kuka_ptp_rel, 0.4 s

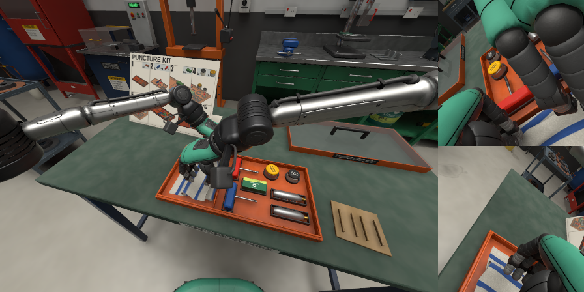R joints 121 36 -108 125 88 -40 22, 372 51 942, 0 1 -100, 33 94 1, 26, tips 15 27 124, 21 67 125, 4 68 125, -13 68 122, -28 71 110. L joints 97 33 -93 87 119 -63 -58, 495 9 892, 0 -1 -100, 23 97 -1, 0, tips 15 -42 125, 22 -51 126, 4 -51 126, -13 -47 122, -28 -49 110. Torso joints 211. Base. Head 0 34. Camera 160 0 1263, 72 0 -69, 0 -100 0

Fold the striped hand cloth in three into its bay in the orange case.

R: GRIP(26.1)
L: PTP_REL {A1 0.54, A2 0.42, A3 0.57, A4 0.22, A5 0.27, A6 -0.88, A7 0.27}
L: SET_thumb({thumb_x 0.9, thumb_y -5.1, thumb_z -3.0})
L: SET_index({index_x 0.2, index_y 2.8, index_z -0.9})
L: SET_middle({middle_x -0.1, middle_y 2.3, middle_z -1.0})
